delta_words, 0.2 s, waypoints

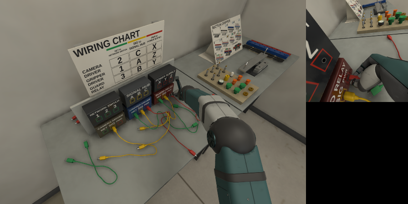R 121 648 633, -63 64 44, 77 42 48, 2, tips 15 34 123, 16 57 125, 7 45 63. Base. Head 53 49. Camera 698, 0 75 66, 100 0 0

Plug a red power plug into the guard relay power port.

R left 2 away 3 tipaway 0 close 2t507535482i508466480m500500500 B500500500
